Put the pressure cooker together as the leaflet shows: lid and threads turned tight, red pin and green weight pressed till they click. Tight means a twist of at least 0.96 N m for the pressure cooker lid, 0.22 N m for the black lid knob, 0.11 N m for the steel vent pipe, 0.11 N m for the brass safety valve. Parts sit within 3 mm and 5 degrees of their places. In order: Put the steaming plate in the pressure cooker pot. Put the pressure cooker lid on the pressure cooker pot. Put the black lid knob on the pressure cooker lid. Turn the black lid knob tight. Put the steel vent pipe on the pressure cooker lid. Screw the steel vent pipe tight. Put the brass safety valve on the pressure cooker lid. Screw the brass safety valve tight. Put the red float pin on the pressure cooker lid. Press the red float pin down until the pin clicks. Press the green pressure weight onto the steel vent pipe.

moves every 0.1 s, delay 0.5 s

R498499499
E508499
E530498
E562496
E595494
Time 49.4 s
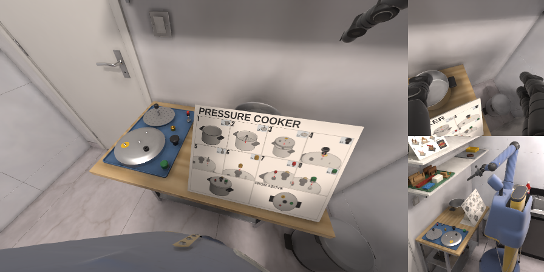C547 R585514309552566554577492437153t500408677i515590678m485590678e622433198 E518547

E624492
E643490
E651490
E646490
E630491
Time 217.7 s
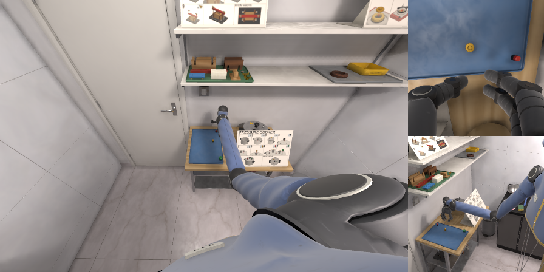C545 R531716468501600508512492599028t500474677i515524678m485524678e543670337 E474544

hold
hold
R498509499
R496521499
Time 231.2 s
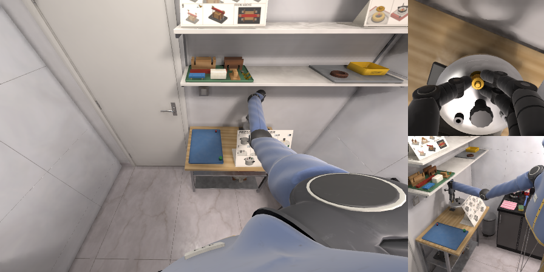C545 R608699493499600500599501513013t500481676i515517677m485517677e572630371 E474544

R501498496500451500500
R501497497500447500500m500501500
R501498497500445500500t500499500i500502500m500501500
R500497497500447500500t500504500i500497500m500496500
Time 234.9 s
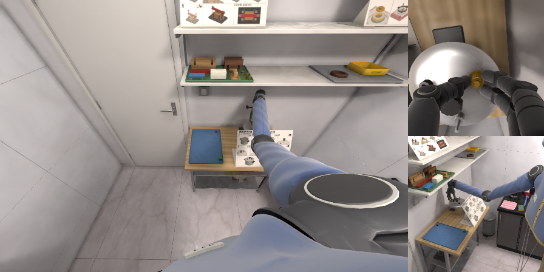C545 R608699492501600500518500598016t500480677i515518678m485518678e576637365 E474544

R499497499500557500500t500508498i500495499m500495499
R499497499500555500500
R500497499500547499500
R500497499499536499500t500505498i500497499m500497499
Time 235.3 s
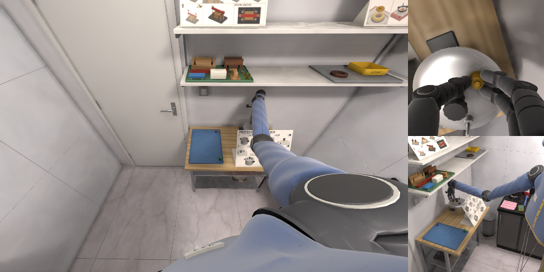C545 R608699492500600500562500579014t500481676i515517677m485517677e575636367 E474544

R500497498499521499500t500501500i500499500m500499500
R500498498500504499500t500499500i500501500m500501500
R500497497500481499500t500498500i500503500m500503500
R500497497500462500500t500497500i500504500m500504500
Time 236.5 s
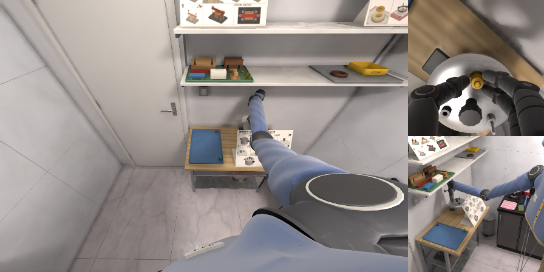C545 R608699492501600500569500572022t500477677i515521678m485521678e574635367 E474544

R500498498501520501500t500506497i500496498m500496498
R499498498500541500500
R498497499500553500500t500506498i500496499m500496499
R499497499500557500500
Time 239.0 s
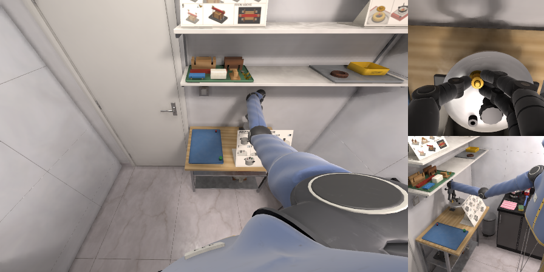C545 R608699493500600500600500496014t500481676i515517677m485516677e572628372 E474544

R501497497500448500500
R501498497500446500500i500502500m500502500
R500498497500446500500t500504500i500497501m500497501
R500498497500450500500t500502499i500499500m500500501
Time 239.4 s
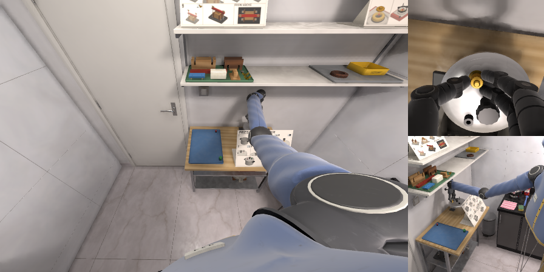C545 R608699493500600500598500521018t500478676i515519677m485518677e573631370 E474544

R501497497501458501500t500505498i500497499m500497499
R501498498501473501500t500507497i500495498m500496498
R500498498500491501500
R499498498500518501500
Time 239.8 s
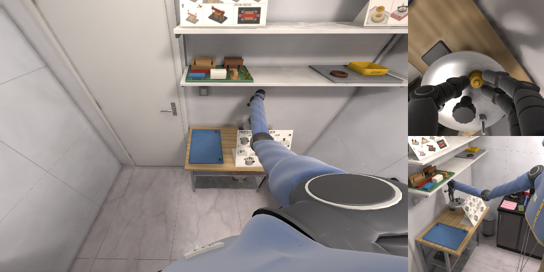C545 R608699492501600499555500583020t500478676i515520678m485520677e575636366 E474544

R499498499500540500500t500502499i500498499m500499500
R498498499500553500500t500503499
R499498499500557500500t500504499i500497499
R499497499500558500500t500505499m500498500
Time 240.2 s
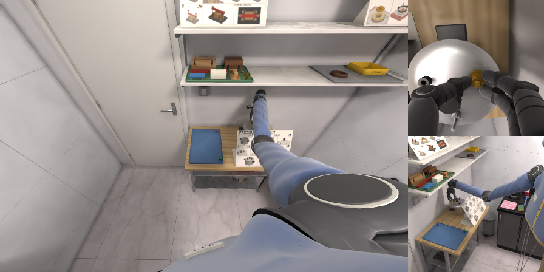C545 R609699492500600500517500599014t500481675i515518677m485517677e576637365 E474544

R500497499500556500500
R500497499500547499500t500506498i500497499m500497499
R500498499499538499500t500504499m500498500
R500498498499522499500t500501500i500499500m500499500
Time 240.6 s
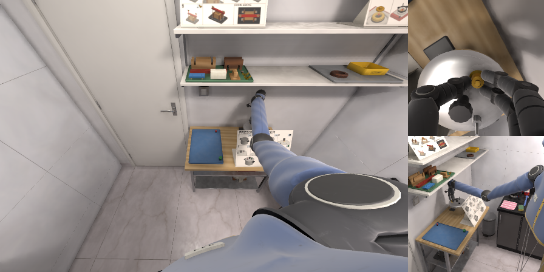C545 R608699492499600500575500566014t500481675i515518677m485517677e574635368 E474544

R501497498500506499500t500499500i500501500m500501500
R501497498500483499500t500498500i500503500m500503500
R501498497500464499500
R500498496500452500500i500501500
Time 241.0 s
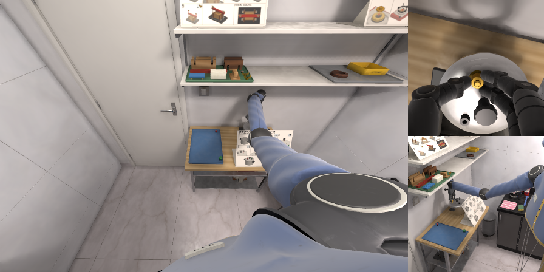C545 R608699493500600500600500502014t500481676i515518677m485516677e572629372 E474544

R500497496500446500500
R501497497500445500500
R500498497500446500500t500504500i500498501m500497501
R500498497501450501500
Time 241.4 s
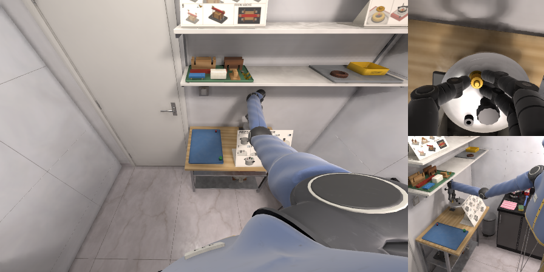C545 R608699493501600500598499520019t500478676i515520677m485519677e573630371 E474544

R500498498501458501500i500501501
R501498498500473500500t500500499i500500499m500500499
R500498498500491500500t500503498i500497498m500499498
R499498499501517501500t500506497i500495498m500497498
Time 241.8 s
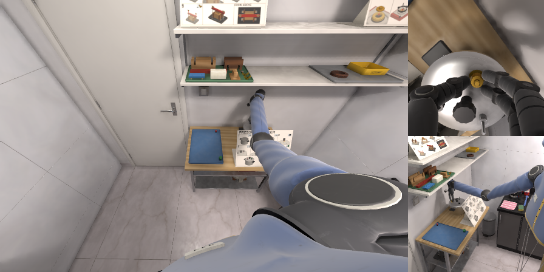C545 R609699492501600499555500583018t500479676i515520677m485519677e575636366 E474544

R498497499501539501500t500504498i500496499m500498499
R498497499500553500500t500505499
R499497499500557500500t500506498i500496499m500498499
R499497499500559500500
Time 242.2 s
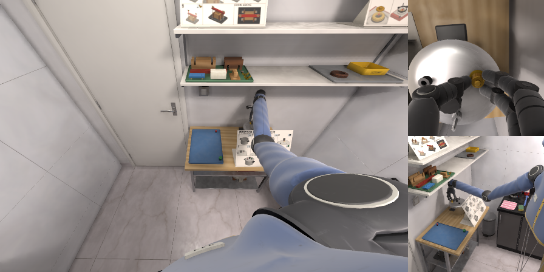C545 R609699492501600500518500598016t500480676i515520677m485517677e576637365 E474544

R499497499500557500500m500497500
R500497499500548500500m500498500
R501497499500538499500
R501497499499521499500
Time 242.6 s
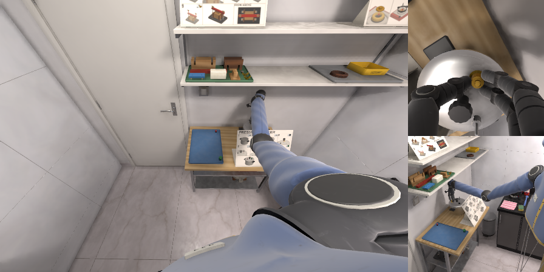C545 R608699492500600500575500567014t500481676i515518677m485517677e574635367 E474544

hold
R501497498
hold
R501497498500501500500t500504499i500498500
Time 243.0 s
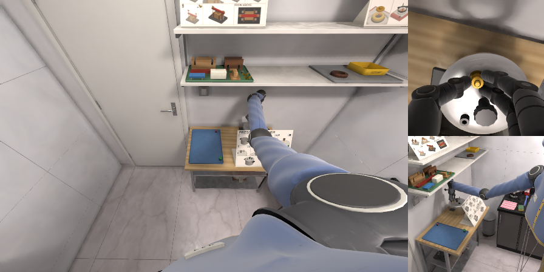C545 R608699493499600501600501503014t500481676i515518677m485516677e572629371 E474544

R501497498500503500500t500501500i500499500m500499500
R500497498500500499500t500499500i500501500m500501500
R500497498501482499500t500498500i500503500m500503500
R500497498501464500500
R501497497500452500500i500501500
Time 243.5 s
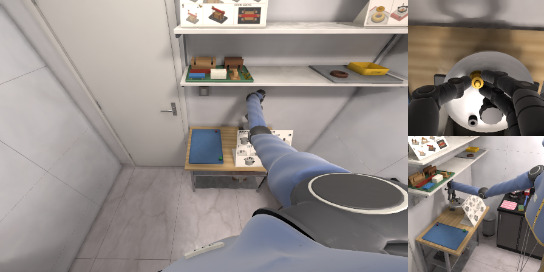C545 R608699493500600500600500497014t500481676i515518677m485516677e571627373 E474544

R501497497500448500500
R501498496500445500500
R500498497501446500500t500499501i500497501m500497501
R501498497501450500500t500501500i500499500m500499500
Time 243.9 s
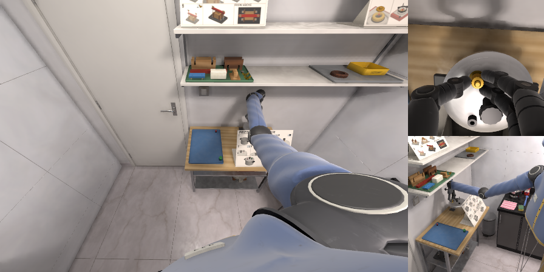C545 R608699493500600500599500513018t500479676i515519677m485518677e573630370 E474544

R500498498500458500500t500505498i500497499m500497499
R501497498500473500500t500509497i500495498m500495498
R500498498500491501500
R499498498501518501500
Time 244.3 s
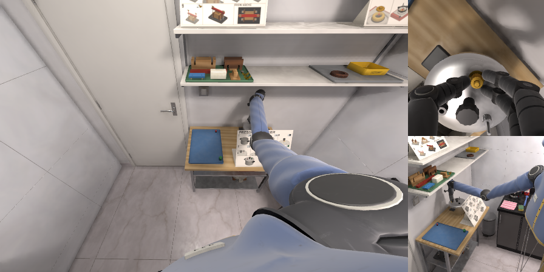C545 R608699492501600499563500578019t500478676i515520677m485519677e575636366 E474544

R499497499501540501500
R499497499500553500500
R499498499500557500500
R499497499500558500500
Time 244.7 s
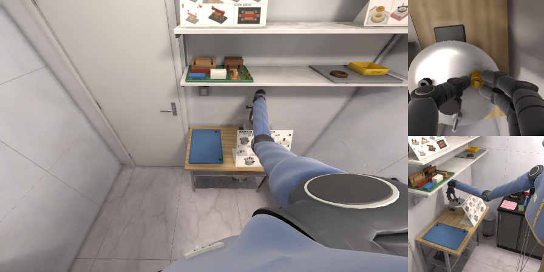C545 R609699492501600500517500599014t500481675i515517677m485516677e576637365 E474544

R499497499500557500500
R500497499499550500500
R500497499499538499500t500504499i500498499m500498499
R500497499500523499500t500501500i500499500m500499500
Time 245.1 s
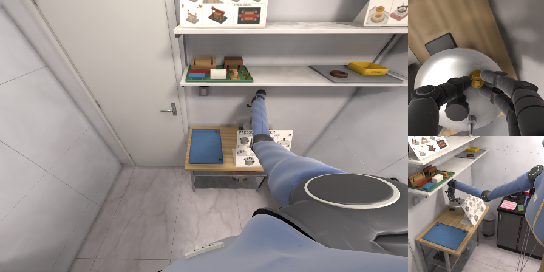C545 R608699493500600500567500574014t500481676i515517677m485516677e574635367 E474544

R500497498500508499500t500499500i500501500m500501500
R501497497500485499500t500498500i500503500m500502500
R501498497500464499500
R501498497500452500500
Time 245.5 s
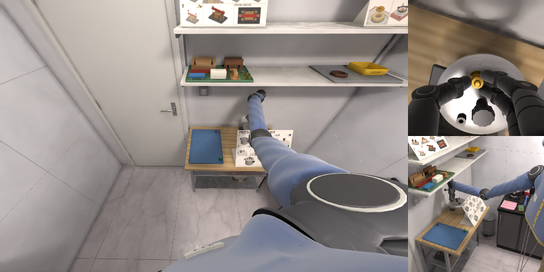C545 R608699493499600500600501509014t500481676i515517677m485516677e572628372 E474544

R500497497500447500500
R501497497500446500500
R500498497501446500500t500499501i500497501m500498501
R501498497501451500500
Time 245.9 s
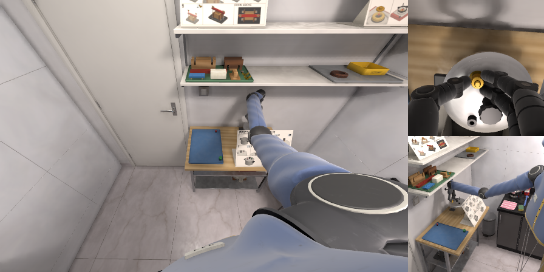C545 R608699493500600500599500512018t500479676i515519677m485518677e573630371 E474544

R500498497500458500500
R501497498500472501500t500503499i500500499m500499500
R500498498500492501500t500507498i500498499m500498499
R499498498500518501500t500509497i500496498m500496498
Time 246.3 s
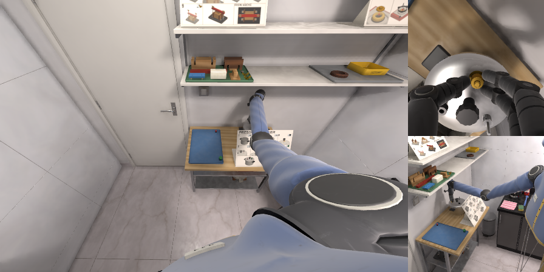C545 R608699493501600499563500578019t500478676i515520677m485519677e575636366 E474544

R498497498500540500500t500505498i500497499m500497498
R498497499501553500500i500496499m500497499
R498497499501556500500t500505499
R499497500500558500500t500506498i500495498m500496499
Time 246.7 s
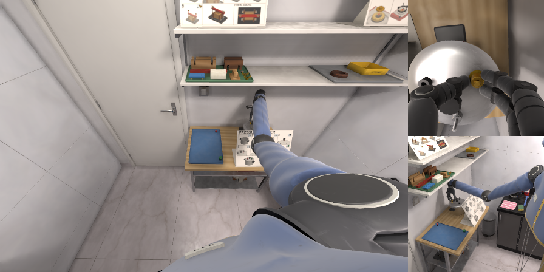C545 R609699492500600500517500599017t500478676i515518678m485517678e576637365 E474544

R499497500499557500500
R500497499500548499500t500507498
R500497499500537499500
R500497499500522499500i500496499
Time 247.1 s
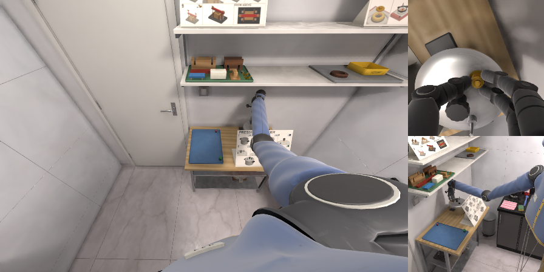C545 R608699492500600500567500574014t500481676i515517677m485516677e574635367 E474544

hold
hold
R499498498500500500500
hold
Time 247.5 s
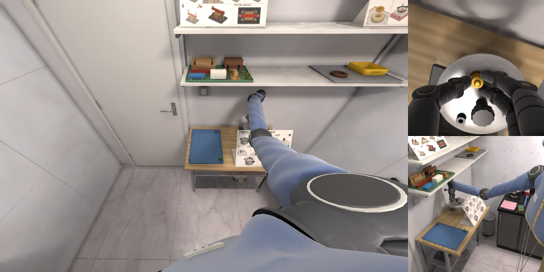C545 R608699493500600501600500509013t500481676i515517677m485516677e572629372 E474544

hold
hold
R500497498500503500500t500504499
R501497498500502500500t500502500i500498500m500498500
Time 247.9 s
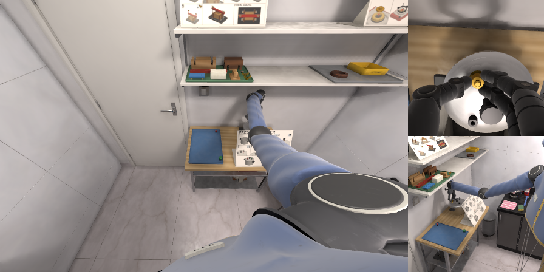C545 R608699493500600500600500497013t500482676i515518677m485516677e571628372 E474544

R501497498500485499500t500499500i500501500m500501500
R500497498500466499500t500498500i500502500m500502500
R501497497500453500500t500497500i500503500m500504500
R501497497500448500500i500503500
R501498497501446500500i500501500
R500498497501446500500t500503500i500496500m500497500
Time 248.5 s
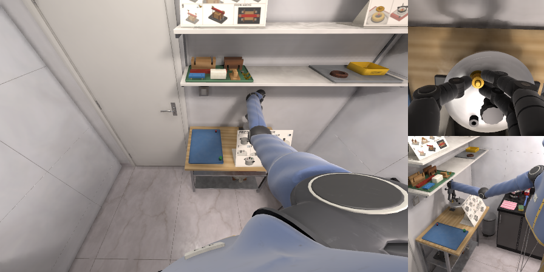C545 R608699493500600500600500498014t500481677i515518678m485517678e572629372 E474544

R501497497500450500500t500503499i500498500m500498500
R501497498500458501500t500503500i500498500m500498500
R501498498500472501500
Rt500505498i500498499m500497499
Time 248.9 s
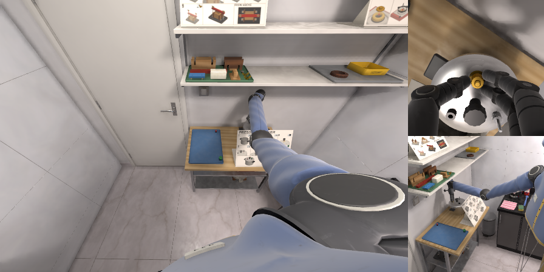C545 R608699493501600499578500562020t500478677i515521678m485520678e574635367 E474544

R499498498501515500500t500507497i500495498m500495498
R499498499501538500500i500496499m500496499
R498497499500552500500
R499497499500557500500t500506498i500497499m500496499
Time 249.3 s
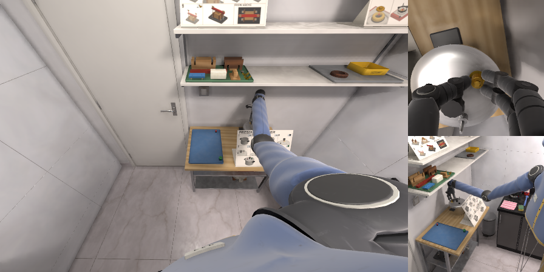C545 R608699492500600499521500598017t500480677i515519678m485519678e576637366 E474544

R499497500500558500500
R499497500500557500500t500507498i500496499
R500497499500550500500
R500497499500540499500t500505498i500497499m500497499
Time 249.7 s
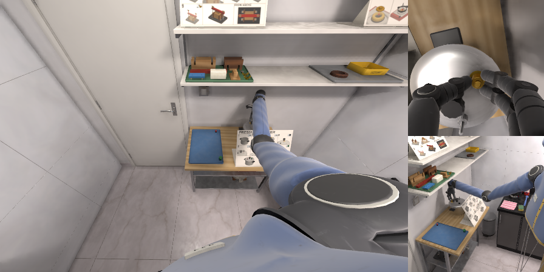C545 R608699492500600500549500587014t500481676i515517677m485517677e575636367 E474544

R500497498500525499500t500502500i500499500m500499500
Rt500499500i500501500m500501500
R501497497500487499500t500497500i500502500m500502500
R501497497499466499500t500497500i500503500m500503500
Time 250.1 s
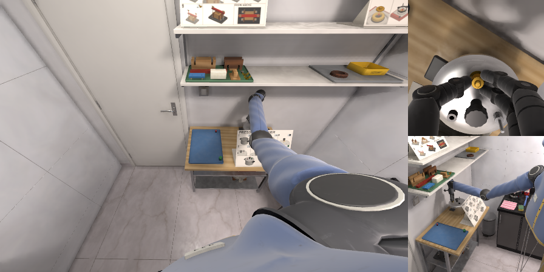C545 R608699493499600500597501525014t500481676i515517677m485517678e572630371 E474544

R501498497500452499500
R500497497500447500500
R500498496500446500500
R501497497500446500500t500504500i500497500m500496500
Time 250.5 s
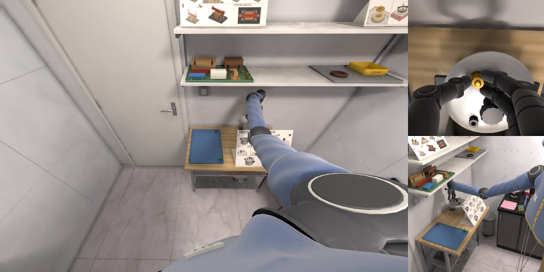C545 R608699493500600500600500497016t500480677i515518678m485519678e572629372 E474544

R501498497500450501500t500502499i500499500m500499500
R500497498501457501500t500505498i500497499m500496499
R500498498501472501500t500501500i500501500m500499500
Rt500504499i500498499m500498499
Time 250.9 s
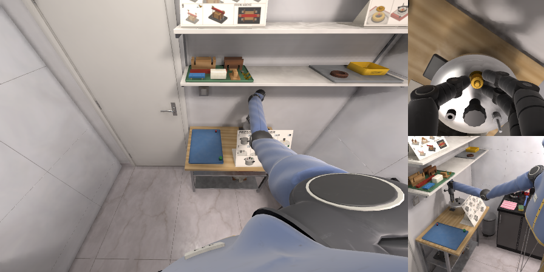C545 R608699493501600499578500562020t500478677i515520678m485521678e574635367 E474544

R500497499500515500500t500506499i500497500m500496499
R499498499500538500500t500508498i500495499m500495499
R499498499500551500500t500506498i500497499
R498498499500557500500t500507497i500497499m500496499
